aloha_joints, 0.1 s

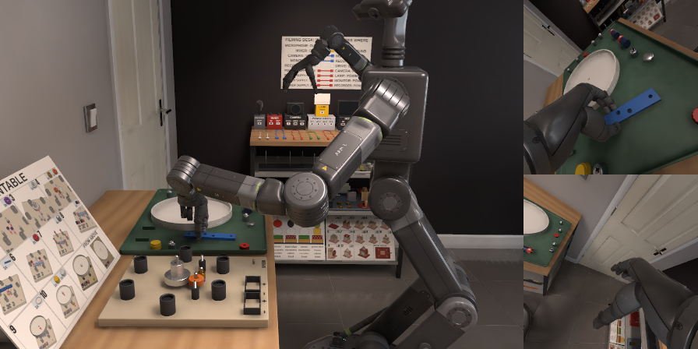R joints 80 87 -37 135 -88 95 -133, 306 -330 353, 0 0 -100, 100 0 0, 96, tips 15 -12 123, 21 106 124, 4 106 125, -13 107 122, -28 104 102. L joints 35 45 -27 78 85 -82 -67, 473 306 24, 0 0 -100, -24 97 0, 23, tips 15 -26 124, 24 -64 125, 6 -65 125, -10 -40 59, -21 -39 54. Torso joints 360. Base. Camera 40 1368 524, 23 -93 -28, -97 -24 1
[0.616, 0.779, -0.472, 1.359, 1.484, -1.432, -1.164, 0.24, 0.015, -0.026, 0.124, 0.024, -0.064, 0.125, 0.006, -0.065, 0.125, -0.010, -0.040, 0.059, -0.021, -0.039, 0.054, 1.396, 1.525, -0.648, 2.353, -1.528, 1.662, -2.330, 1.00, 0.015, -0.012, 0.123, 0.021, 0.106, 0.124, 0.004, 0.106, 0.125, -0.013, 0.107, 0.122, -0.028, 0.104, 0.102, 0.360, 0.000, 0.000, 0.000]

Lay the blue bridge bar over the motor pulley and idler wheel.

[0.627, 0.783, -0.469, 1.371, 1.487, -1.444, -1.149, 0.08, 0.016, -0.041, 0.120, 0.023, -0.057, 0.124, 0.006, -0.058, 0.122, -0.010, -0.041, 0.057, -0.021, -0.040, 0.053, 1.396, 1.525, -0.648, 2.353, -1.528, 1.662, -2.330, 1.00, 0.015, -0.012, 0.123, 0.021, 0.106, 0.124, 0.004, 0.106, 0.125, -0.013, 0.107, 0.122, -0.028, 0.104, 0.102, 0.360, 0.000, 0.000, 0.000]
